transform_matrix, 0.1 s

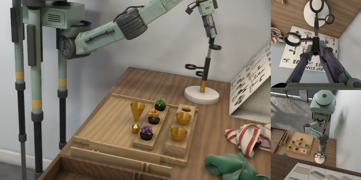R 808 108 307, 39 10 -91, -25 97 0, 18. Base. Camera 771 -1388 619, -17 91 -39, 97 22 9
matrix: -0.884 -0.254 0.393 0.808 -0.234 0.967 0.100 0.108 -0.406 -0.004 -0.914 0.307; gripper: 0.018
base: 0.000 0.000 0.000

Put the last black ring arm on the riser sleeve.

matrix: -0.884 -0.254 0.392 0.808 -0.234 0.967 0.099 0.108 -0.404 -0.004 -0.915 0.302; gripper: 0.009
